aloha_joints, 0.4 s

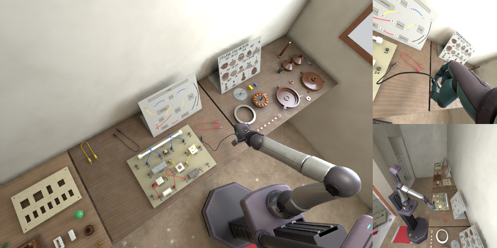R joints 1 9 15 124 122 -20 -112, 479 62 249, 1 -6 -100, 100 -10 2, 1, tips 17 35 106, 18 57 108, 6 44 64, -10 43 57, -22 41 52. Torso joints 732. Base. Camera 206 566 1323, 35 -20 -91, -31 -95 9
[0.010, 0.155, 0.257, 2.169, 2.138, -0.343, -1.951, 0.01, 0.017, 0.035, 0.106, 0.018, 0.057, 0.108, 0.006, 0.044, 0.064, -0.010, 0.043, 0.057, -0.022, 0.041, 0.052, 0.732, 0.000, 0.000, 0.000]

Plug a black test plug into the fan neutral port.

[0.045, 0.163, 0.273, 2.197, 2.221, -0.242, -1.976, 0.00, 0.017, 0.038, 0.105, 0.019, 0.053, 0.107, 0.006, 0.044, 0.066, -0.010, 0.042, 0.059, -0.021, 0.041, 0.053, 0.732, 0.000, 0.000, 0.000]
